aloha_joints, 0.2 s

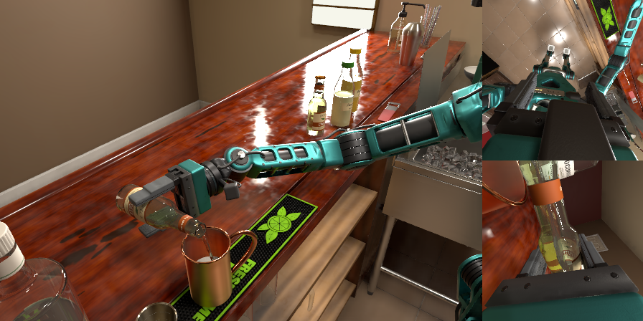R joints 50 29 -37 67 -75 21 -143, 722 -175 128, 82 57 -2, 7 -6 100, 57. L joints 153 0 -94 60 -30 115 -109, 282 -35 461, 0 0 -100, 0 -100 0, 94. Torso joints 271. Camera 598 288 518, -9 -84 -54, -99 12 -3
[2.671, 0.004, -1.648, 1.039, -0.523, 2.009, -1.897, 1.00, 0.872, 0.513, -0.639, 1.166, -1.303, 0.369, -2.494, 0.61, 0.271]

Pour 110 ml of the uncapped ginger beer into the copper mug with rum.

[2.672, 0.005, -1.647, 1.041, -0.523, 2.008, -1.896, 1.00, 0.884, 0.529, -0.684, 1.157, -1.291, 0.368, -2.325, 0.50, 0.271]
